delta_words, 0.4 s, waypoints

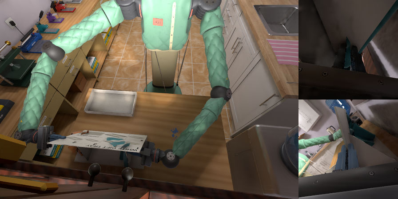R -474 673 196, 99 0 -11, -9 50 -86, 3. L -138 736 152, -98 5 22, -22 0 -98, 14. Base. Camera 868, -4 85 53, 100 5 0

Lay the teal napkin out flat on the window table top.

R right 1 down 1 near 1 tipaway 0 close 3 L left 1 tipaway 0 close 5
